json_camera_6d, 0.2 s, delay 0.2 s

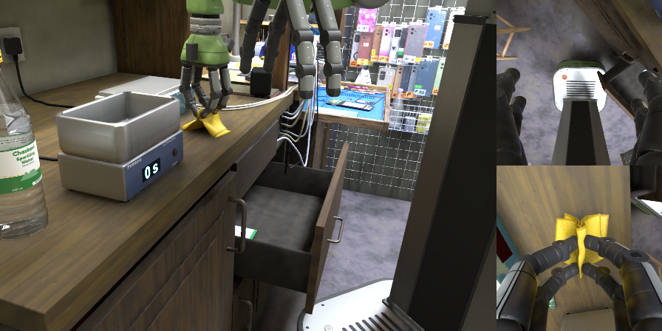R -90 -118 815, -5 91 40, 86 24 -45, 0, tips 18 -5 147, 18 11 146, -18 10 147, -18 -7 147. L 46 -115 489, -4 92 40, -44 -37 81, 126, tips 18 74 147, 18 -74 147, -18 -74 147, -18 74 147. Camera 1022, 5 -92 -40
{"right": {"position": [-0.090, -0.118, 0.815], "rotation": [0.506, -0.322, 0.800, 0.861, 0.244, -0.447], "gripper": 0.000, "thumb": [0.018, -0.005, 0.147], "index": [0.018, 0.011, 0.146], "middle": [-0.018, 0.010, 0.147], "ring": [-0.018, -0.007, 0.147]}, "left": {"position": [0.046, -0.115, 0.489], "rotation": [-0.896, 0.141, -0.422, -0.443, -0.374, 0.815], "gripper": 0.126, "thumb": [0.018, 0.074, 0.147], "index": [0.018, -0.074, 0.147], "middle": [-0.018, -0.074, 0.147], "ring": [-0.018, 0.074, 0.147]}}

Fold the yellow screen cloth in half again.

{"right": {"position": [-0.081, -0.144, 0.828], "rotation": [0.861, -0.165, 0.481, 0.507, 0.362, -0.782], "gripper": 0.000, "thumb": [0.018, 0.010, 0.139], "index": [0.018, -0.011, 0.136], "middle": [-0.018, -0.012, 0.135], "ring": [-0.018, 0.014, 0.135]}, "left": {"position": [0.046, -0.115, 0.489], "rotation": [-0.896, 0.140, -0.422, -0.443, -0.375, 0.815], "gripper": 0.126, "thumb": [0.018, 0.074, 0.147], "index": [0.018, -0.074, 0.147], "middle": [-0.018, -0.074, 0.147], "ring": [-0.018, 0.074, 0.147]}}
